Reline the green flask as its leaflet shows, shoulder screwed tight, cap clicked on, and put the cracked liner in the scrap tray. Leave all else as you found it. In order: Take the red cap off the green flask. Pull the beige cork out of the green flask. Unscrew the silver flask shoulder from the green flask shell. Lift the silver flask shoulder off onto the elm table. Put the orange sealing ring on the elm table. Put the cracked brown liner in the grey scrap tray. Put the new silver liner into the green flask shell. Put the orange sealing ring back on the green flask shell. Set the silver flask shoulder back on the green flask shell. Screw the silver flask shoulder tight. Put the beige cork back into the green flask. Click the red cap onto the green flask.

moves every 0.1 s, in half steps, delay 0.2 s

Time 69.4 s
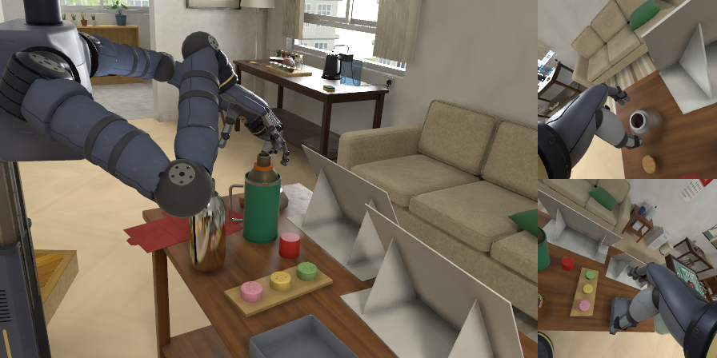C522 R490581496500600500598500520096t515488623i521606624m504606625r487607622l472604602e465578425 L508643636500600500418500443075t515498624i524408625m506408626r490459565l479461559e413565638

L484430423499514502500
L487432420499512502500e507470501
L488436419499512502500
L489438414499512502500
L486444412499512502500
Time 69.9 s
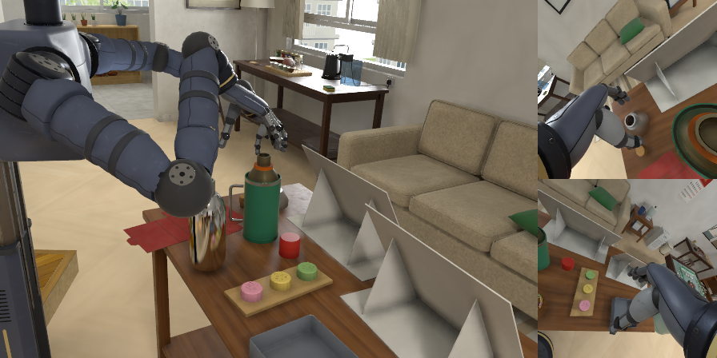C522 R490581496500600500598500520096t515488623i521606624m504606625r487607622l472604602e465578425 L504623616501600500412501453075t515499624i524408625m506408626r490460566l479461560e411557641

L485452413499512502500
L485470419500512500500e530484484
L489488430500510500500e527492484
L494506455499508502500
L497518479
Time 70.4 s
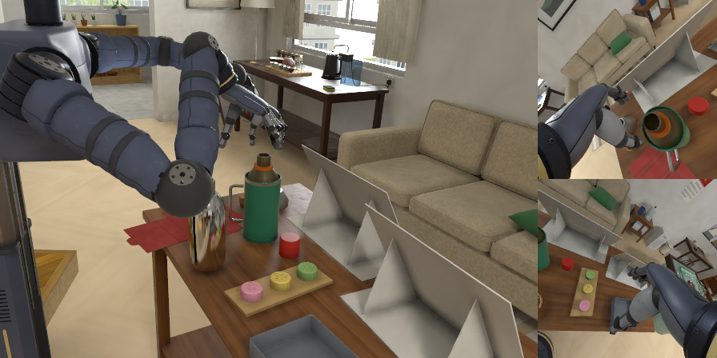C522 R490581496500600500598500520096t515488623i521606624m504606625r487607622l472604602e466578425 L500610593501600500407501463075t515499624i524408625m506408626r490460566l479461560e417553638

L498518493
hold
hold
hold
L497514500
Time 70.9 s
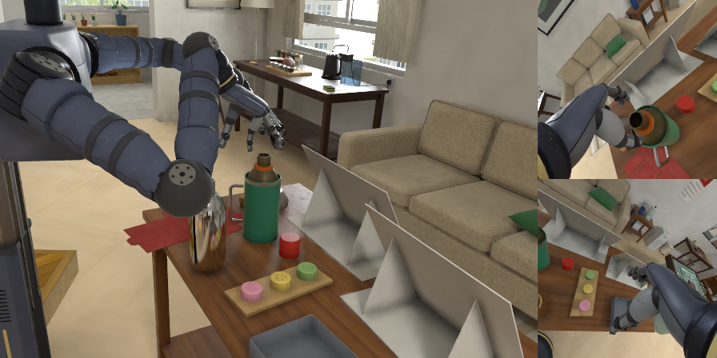C522 R490581496500600500598500520096t515488623i521606624m504606625r487607622l472604602e465578425 L499612586500600500406500466075t515499624i524408625m506408626r490460566l479461560e419554636

L497530500
L497548500
L498556499t500496500i500504500m500504500
L498548499t500488500i500512500m500512500
L499532502t500488500m500512500
